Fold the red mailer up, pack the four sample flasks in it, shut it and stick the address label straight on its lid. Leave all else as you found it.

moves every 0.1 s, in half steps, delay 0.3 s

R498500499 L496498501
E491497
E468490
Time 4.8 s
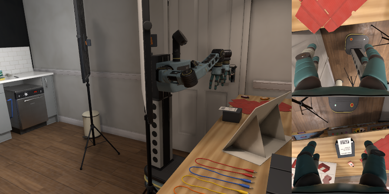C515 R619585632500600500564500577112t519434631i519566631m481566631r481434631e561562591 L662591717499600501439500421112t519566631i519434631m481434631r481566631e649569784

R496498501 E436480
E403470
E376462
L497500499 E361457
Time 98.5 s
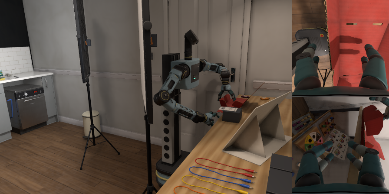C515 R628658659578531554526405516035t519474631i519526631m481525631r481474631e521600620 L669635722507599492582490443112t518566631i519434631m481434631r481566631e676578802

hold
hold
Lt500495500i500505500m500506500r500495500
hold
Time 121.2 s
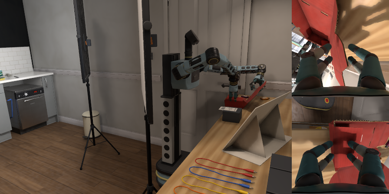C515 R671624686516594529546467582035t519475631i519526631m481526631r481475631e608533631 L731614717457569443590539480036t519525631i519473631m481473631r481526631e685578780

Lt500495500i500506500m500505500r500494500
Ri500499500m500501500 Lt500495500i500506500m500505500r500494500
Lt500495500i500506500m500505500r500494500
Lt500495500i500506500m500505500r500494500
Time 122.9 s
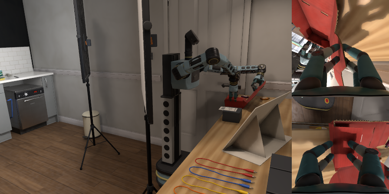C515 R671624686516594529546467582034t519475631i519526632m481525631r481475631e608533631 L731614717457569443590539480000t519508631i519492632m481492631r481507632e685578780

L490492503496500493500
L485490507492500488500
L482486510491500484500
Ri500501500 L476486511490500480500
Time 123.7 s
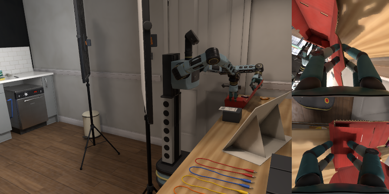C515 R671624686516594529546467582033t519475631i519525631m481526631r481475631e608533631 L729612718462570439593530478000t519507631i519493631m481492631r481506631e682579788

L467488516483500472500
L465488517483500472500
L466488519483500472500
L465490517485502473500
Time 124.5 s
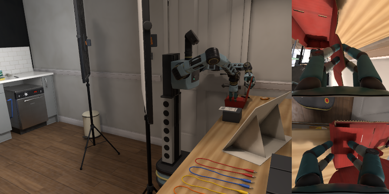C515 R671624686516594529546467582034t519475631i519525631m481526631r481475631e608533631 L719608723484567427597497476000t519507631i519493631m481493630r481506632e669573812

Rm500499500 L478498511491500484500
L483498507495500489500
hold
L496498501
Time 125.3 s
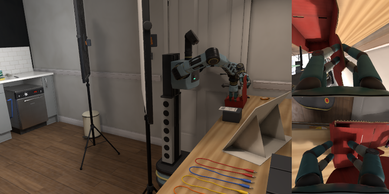C515 R671624686516594529546467582034t519475631i519525631m481526631r481475631e608533631 L713608727495561421595478476000t519507631i519493631m481493630r481506632e660563821

hold
hold
R497508503496504501500 L499496498500500500500
R498514507493506504500 L501496498502500501500
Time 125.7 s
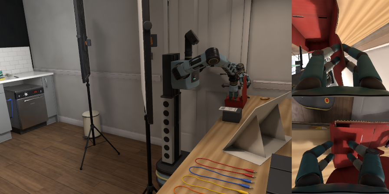C515 R671624686516594529546467582034t519475631i519525631m481526632r481475631e608533631 L713608727495561421595477477000t519507631i519493631m481493630r481506632e660563821

R497522509489508505500m500498499 L503496497503500503500
R499528509488508508500 L505498496
R498532507484506509500 L503498497501500504500
R495534504483502512500
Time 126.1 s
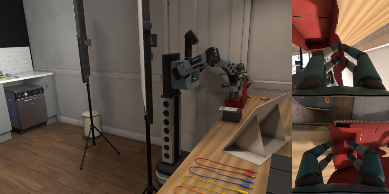C515 R671626687515595526549470582034t519475631i519525631m481525632r481475631e609533634 L714608727494561421595479476000t519507631i519493631m481493630r481506632e660564820

R494532502482500510500
R493528498482500510500
R492524494484500509500m500501500e518518524
R491520492486500509500e515520516
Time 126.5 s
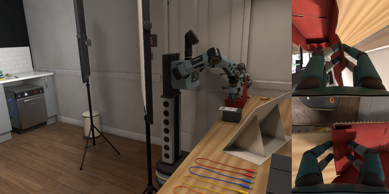C515 R671630688511598518552479583034t519475631i519525631m481524631r481475631e613534639 L714608726493562422595481476000t519507631i519493631m481493630r481506632e661565820

R491514492e511516507
R494508495495500504500e506510506
Rm500499500e503506503
R498502499498500501500m500499501
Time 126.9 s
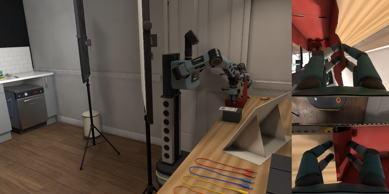C515 R670635687505599509553490584035t519475631i519526631m481526631r481475631e616536643 L714608726493562422595481476000t519507631i519493631m481493630r481506632e661565820

R498500499i500499501
hold
R497498497498500501500t500504500i500501500m500501500r500505500
R496498495494500502500e504506501
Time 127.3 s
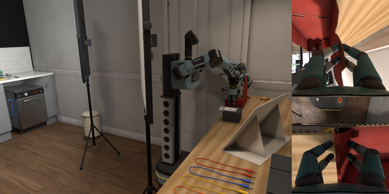C515 R670635687505600508553491584035t519475631i519526631m481526631r481475631e616537644 L714608726493562422595481476000t519507631i519493631m481493630r481506632e661565820

R494496495493500504500t500504500e506510500
R494496495491500505500t500504500m500499500r500504500e507512502
R494496495491500505500t500504500m500499500r500504500e506512505
Rt500504500i500499500r500504500
Rt500504500i500499500r500504500
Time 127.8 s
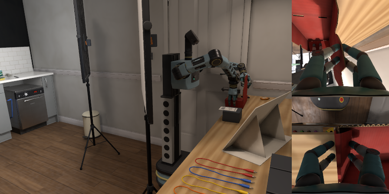C515 R670635686504600505553494585033t519478631i519528631m481529631r481479631e616537644 L714608726493562422595481476000t519507631i519493631m481493630r481506632e661565820

Rt500504500m500499499r500504500
Rt500504500r500504500
Rt500504500i500499499r500504500
Rt500499500i500499500m500499500r500504500
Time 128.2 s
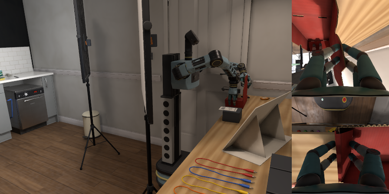C515 R670634686502600501553498585029t519483631i519529631m481530632r481483631e617538644 L714608726493562422595481476000t519507631i519493631m481493630r481506632e661565820

Rt500499500i500499500r500502500
Rt500506498i500489498m500489498r500508497
Rt500513495i500479495m500479495r500518492
Rt500517492i500472490m500472491r500525486
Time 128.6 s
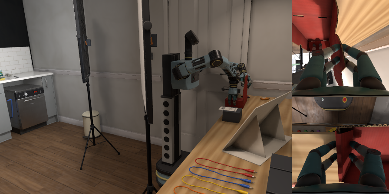C515 R670634686501600501553498585028t519485631i519530631m481531631r481487631e617538644 L714608726493562422595481476000t519507631i519493631m481493630r481506632e661565820

Ri500478492m500479492 Lm500518491r500475485
Rt500513495i500481493m500483494r500522488
Rt500509497i500486495m500489496
Rt500513494i500479491m500482493r500525485
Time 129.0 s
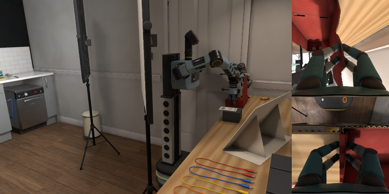C515 R669635685501600501553498585008t519493628i519518629m481518629r481493629e617538644 L715608727493562422595481476000t519507631i519493631m481493630r481506632e661565820

Rt500518489i500471484m500474486r500531477
Ri500470483m500473485r500531476
hold
hold
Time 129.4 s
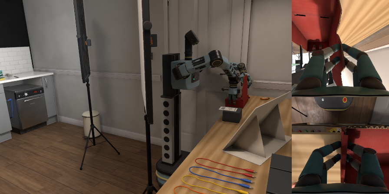C515 R669635685501600501553498585003t519497628i519516629m481516628r481496628e617538644 L715608727493562422595480476000t519507631i519493631m481493630r481506632e661565820

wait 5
R498500501
R498502501
R498504501
R498504501
R498506501
R498506501e505514494
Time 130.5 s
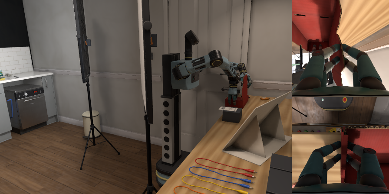C515 R669635685501600501553498585003t519497627i519516629m481515628r481496628e617539644 L715608727493562422595481476000t519507631i519493631m481493630r481506631e661565820

hold
hold
hold
hold
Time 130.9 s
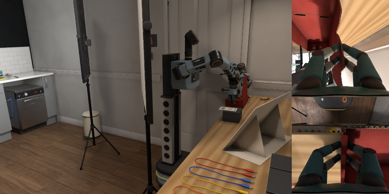C515 R669636685502600501553498585003t519497627i519516629m481515628r481496628e617540643 L714608727493562422595481476000t519507631i519493631m481493630r481506632e661565820

hold
R498506499t500512493i500476488m500480491r500524484
Rt500509496i500481492m500485494r500519488 Li500522488r500475484
R498508499t500507497i500485494m500489496r500516491
R498510499t499505498i500488495m500491497r500514492
R498512499t499504498i500490496m500493498r500512494
R498514501t500503499i500491497m500494499r500510495
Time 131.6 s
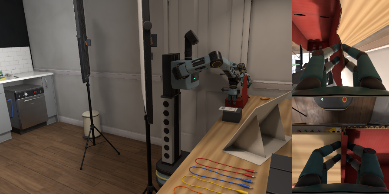C515 R669636685502600501553498585003t519496628i519516629m481516628r481496628e617540643 L714608727493562422595481476000t519507631i519493631m481493630r481506631e661565820

R498516501i500492497m500495499
R498518499t500502500m500496499r500509496
R498518499t500503499i500493498m500494498
R498518501r500508496
R498516501m500495498
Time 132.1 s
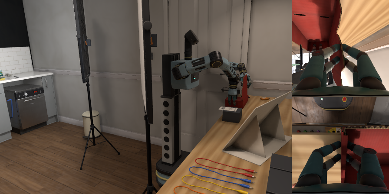C515 R669636685502600501553498584004t519496628i519517628m481516629r481496628e617540643 L714608727493562422595480476000t519507631i519493631m481493630r481506631e661565820

R498516501i500494498
hold
Ri500494499r500508497
Rm500496499
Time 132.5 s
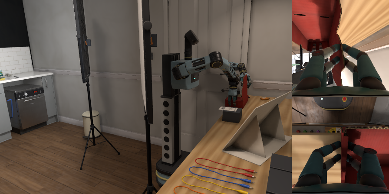C515 R669637685502600501553498584005t519496628i519517628m481516629r481496628e618541643 L714608727493562422595480476000t519507631i519493631m481493630r481506631e661565820

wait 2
Rt500505497i500489496m500492497r500511494
Rt500513492i500477489m500479491r500523486
Rt500518488i500469482m500471484r500530478
Rt500518488i500469482m500471484r500530478
hold
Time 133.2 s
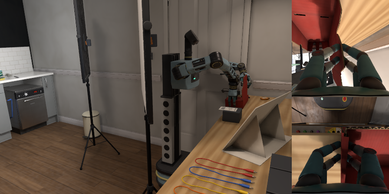C515 R670638685502600501553498585004t519496628i519516628m481516628r481496628e618541643 L714608727493562422595481476000t519507631i519493631m481493631r481506631e661565820

hold
R498508501497500503500 Lt500492497i500511495m500509496r500486493
R498508501494500506500 Lt500499500i500499500m500499500r500499500
R499508502490498507500e512522513 Lt500502500i500498500m500498500r500502500
R499508502488498508500e512526513 Lt500504500i500496500m500496500r500504500
R498508501486500510500e513528517 Lt500510499i500490499m500490500r500512499
R498508501486500510500e515528521 Lt500523499i500478499m500478500r500525498
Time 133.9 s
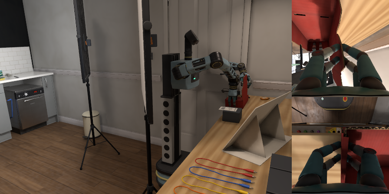C515 R670638685500600499554500584002t519497627i519516628m481515628r481496628e619542644 L714608727493562422595480476000t519508632i519492632m481491631r481507632e661565820

R498506501486500510500e513526523 Lt500525499i500477500m500478500r500524499
R498506501486500510500e513526521 Lt500516500i500483500r500517499
R496506501486500509500e512526519 Lr500507500
R496506501488500508500e512526517
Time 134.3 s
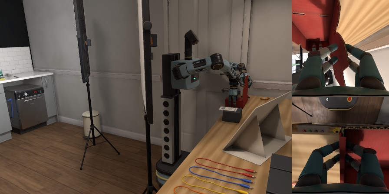C515 R670638686496600493553508584003t519497627i519516628m481515628r481496628e620545646 L714608726493562422595481476020t519519631i519483631m481482631r481518632e661565820

R496506499
Rm500473485r500531476
hold
hold
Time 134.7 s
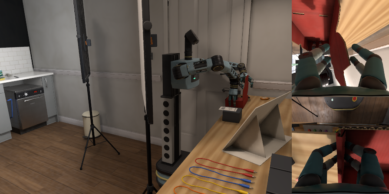C515 R670638686492599486552516584003t519496628i519515628m481515627r481496628e622548649 L714608726493562422595481476052t519535631i519466631m481466631r481534631e661565820

hold
R496502499t500510495i500484494m500486495r500517490
R498498499t500499500i500499500m500499500r500499500e502514501
Rt500498500i500502500m500502500r500498500e503518497
R498496499t500496500i500504500m500504500r500496500
Rt500486501i500512501m500512501r500485501
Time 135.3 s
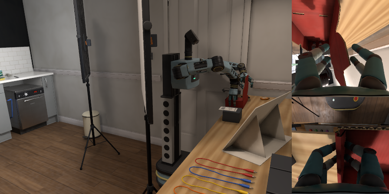C515 R670638686491598485552518583004t519495628i519515628m481515628r481495628e622549649 L714608726493562422595481476053t519535631i519466631m481466631r481534631e661565820

Rt500477501i500520502m500520502r500477501
Rt500482502i500522502m500522502r500481501
Ri500511502m500519502r500490501
Ri500500501m500514501
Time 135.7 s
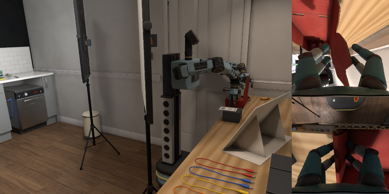C515 R670637686490598484552518583021t519485629i519523629m481523628r481486630e622550648 L714608726493562422595481476053t519535631i519466631m481466631r481534631e661565820

Ri500494501m500504501r500499501
Ri500493500m500492500
Ri500494500m500486500
Ri500495500m500486500
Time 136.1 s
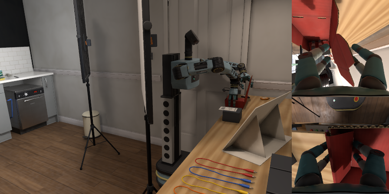C515 R670637686490598484552519583049t519471631i519536631m481544631r481472631e622550648 L714608726493562422595481476053t519535631i519466631m481466631r481534631e661565820

hold
hold
hold
R497498497
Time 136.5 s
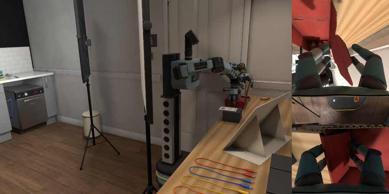C515 R670637686490598484552519583043t519471631i519530631m481532631r481471631e622550648 L714608726493562422595481476053t519535631i519466631m481466631r481534631e661565820

Ri500501500
Rt500500501m500498500
Ri500502500
R496500499
Rt500501500i500499500m500498500
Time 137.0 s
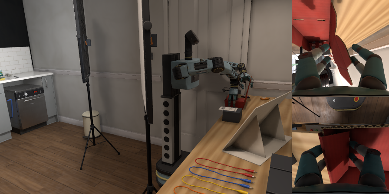C515 R670637685490598484552519583042t519471631i519529631m481530631r481471631e622550648 L714608726493562422595481476053t519535631i519466631m481466631r481534631e661565820

hold
R498494501501498496500t500488500i500510500m500511500r500488500
R499482504505494488500t499472499i500523500m500527499r500476500
R501472504504492480500t500473499i500525500m500533498r500475500
R502464501502492472500t500485499m500520499
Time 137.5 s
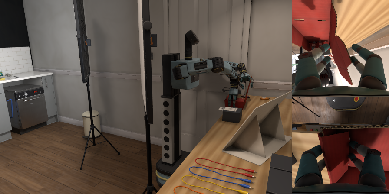C515 R670637685491598484552518583046t519468632i519531631m481531631r481470631e622550648 L714608726493562422595481476053t519535631i519466631m481466631r481534631e661565820

R502462499498494467500m500506499r500490499
R503460497495496462500r500496499
R505462494492496461500t500501500
R504464493490498459500
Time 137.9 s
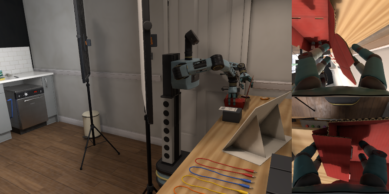C515 R671632686506599485550510586095t519444631i519555631m481558631r481446632e619543644 L714608726493562422595481476053t519535631i519466631m481466631r481534631e661565820

R504466493487498458500
R504470493485498459500r500501500
R503474491483496459500
R502478487481498460500
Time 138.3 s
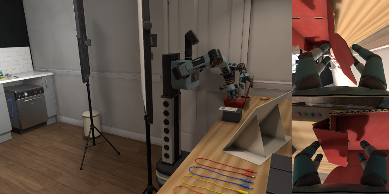C515 R672627685526595481551504586095t519444631i519556631m481556631r481444631e616536644 L714608726493562422595481476053t519535631i519466631m481466631r481534631e661565820

R504480484482498462500
R501482483483498463500e500490519
R501486483485498465500e503500510
R501490483486498469500e507510504
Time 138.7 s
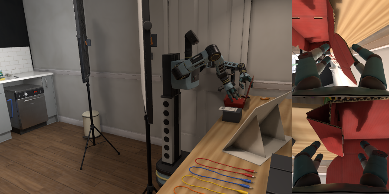C515 R674622683548583472550500587095t519445631i519556631m481556631r481445631e613529647 L714608726493562422595481476053t519535631i519466631m481466631r481534631e661565820

R500494487490500476500e509514501
R500496492493500485500
hold
hold
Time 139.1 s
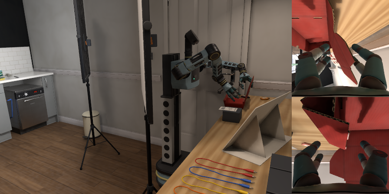C515 R675619680564569466549498587095t519445631i519556631m481556631r481445631e613528650 L714608726493562422595481476053t519535631i519466631m481466631r481534631e661565820

hold
hold
hold
hold
hold
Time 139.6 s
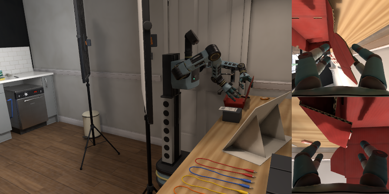C515 R675619679566566465549498587095t519445631i519556631m481556631r481445631e614529650 L714608726493562422595481476053t519535631i519466631m481466631r481534631e661565820

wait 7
R493496496507498496500 L502500499504498505500t500495500i500505500m500505500r500495500
R487492491517498493500 L506502498505496511500
R483488486526498488500 L510502497509496514500t500495500i500505500m500505500r500495500
R482488482531498484500 L511500496510496518500t500495500i500505500m500505500r500495500
R482486481533496484500 L513500496510496520500t500495500i500505500m500505500r500495500
R480486483533496484500 L515500495508494520500t500495500i500505500m500505500r500495500
R480486483533496484500 L515500493508494520500t500495500i500505500m500505500r500495500
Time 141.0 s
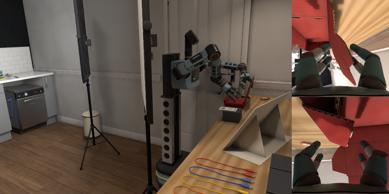C515 R674618679568567470548490587095t519445631i519556631m481556631r481445631e612528645 L715608726491563423596486477044t519530631i519470631m481470631r481530631e663567818

R481488485533496484500 L513500494510494520500t500495500i500505500m500505500r500494500
R481490485531496484500 L511500495510496518500t500495500i500505500m500505500r500494500
R483490486527496485500e467518445 L510500497509496516500t500495500i500505500m500505500r500494500
R489494491518498490500 L506500498t500495500i500505500m500505500r500494500
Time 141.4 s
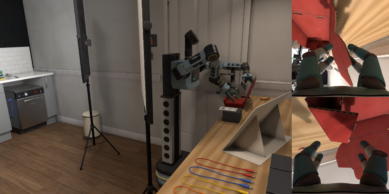C515 R671615676576563486543467584095t519445631i519556631m481556631r481445631e605529630 L719608725485566426598500480031t519523631i519476631m481476631r481525631e668572813

Lt500495500i500505500m500505500r500494500
R496498499 Lt500495500i500505500m500505500r500494500
Lt500495500i500505500m500505500r500494500
Lt500495500i500505500m500505500r500494500
